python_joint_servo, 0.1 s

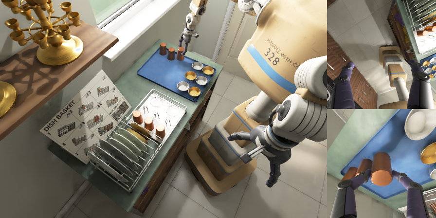R joints 29 97 -117 92 11 1 14, 80 -642 954, 23 -7 -97, 29 96 -1, 41, tips 0 -29 145, 0 29 146. L joints 130 6 -121 70 -82 46 -124, 440 172 1338, 0 0 -100, 0 -100 0, 126, tips 0 75 146, 0 -74 147. Torso joints 732. Base. Camera 728 179 1848, -28 -45 -85, -86 52 1
right.servo_j([0.514, 1.693, -2.049, 1.602, 0.195, 0.010, 0.239])
right.gripper.move(0.041)
right.move_thumb(0.000, -0.029, 0.145)
right.move_index(0.000, 0.029, 0.146)
left.servo_j([2.271, 0.109, -2.111, 1.226, -1.431, 0.797, -2.164])
left.gripper.move(0.126)
left.move_thumb(0.000, 0.075, 0.146)
left.move_index(0.000, -0.074, 0.147)
torso.move(0.732)
base.move(0.000, 0.000, 0.000)

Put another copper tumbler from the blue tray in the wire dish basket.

right.servo_j([0.573, 1.737, -1.893, 1.730, -0.021, -0.074, 0.226])
right.gripper.move(0.026)
right.move_thumb(0.000, -0.004, 0.136)
right.move_index(0.000, -0.007, 0.131)
left.servo_j([2.270, 0.106, -2.113, 1.222, -1.431, 0.799, -2.166])
